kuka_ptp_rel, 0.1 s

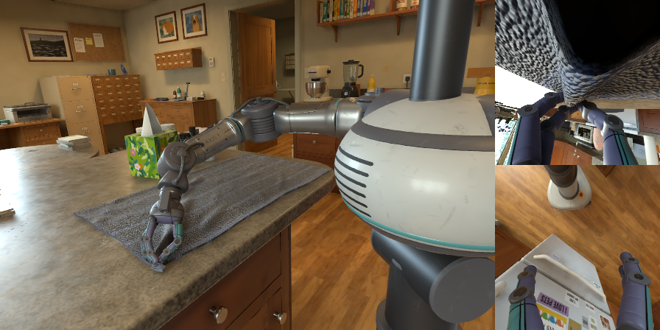R joints 149 -8 56 82 -22 -75 -30, 270 55 1098, 0 0 -100, 0 100 0, 83, tips 0 -50 96, 8 49 97, -8 49 97. L joints 90 135 -76 83 52 -45 -23, -381 105 927, -17 -67 -72, 99 -11 -13, 0, tips 0 3 96, 8 -13 94, -8 -3 98. Torso joints 328. Camera -282 -329 1197, 11 95 -28, 99 -13 -5

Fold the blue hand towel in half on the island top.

L: PTP_REL {A1 -1.28, A2 -0.32, A3 0.12, A4 0.71, A5 -0.06, A6 -0.57, A7 -0.93}
L: GRIP(0.0)
